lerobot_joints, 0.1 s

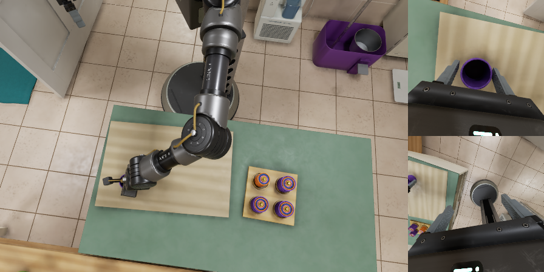R joints 135 -9 -108 86 -67 46 -172, 453 60 427, 0 0 -100, 0 -100 0, 110. L joints 84 63 -121 77 -32 11 -103, 552 527 47, 33 -21 -92, -54 -84 0, 73. Torso joints 875. Camera 363 748 1101, -14 -25 -96, -91 41 3
{"right_j1.pos": 134.6, "right_j2.pos": -9.1, "right_j3.pos": -108.0, "right_j4.pos": 86.0, "right_j5.pos": -66.7, "right_j6.pos": 45.6, "right_j7.pos": -172.4, "right_grip.pos": 100, "left_j1.pos": 83.9, "left_j2.pos": 63.2, "left_j3.pos": -120.8, "left_j4.pos": 77.3, "left_j5.pos": -31.5, "left_j6.pos": 10.8, "left_j7.pos": -103.3, "left_grip.pos": 67, "t1.pos": 875.1}

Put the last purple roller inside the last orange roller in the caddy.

{"right_j1.pos": 134.5, "right_j2.pos": -9.2, "right_j3.pos": -108.1, "right_j4.pos": 85.8, "right_j5.pos": -66.7, "right_j6.pos": 45.7, "right_j7.pos": -172.5, "right_grip.pos": 100, "left_j1.pos": 83.8, "left_j2.pos": 63.2, "left_j3.pos": -120.9, "left_j4.pos": 77.0, "left_j5.pos": -31.4, "left_j6.pos": 11.1, "left_j7.pos": -103.4, "left_grip.pos": 42, "t1.pos": 875.0}
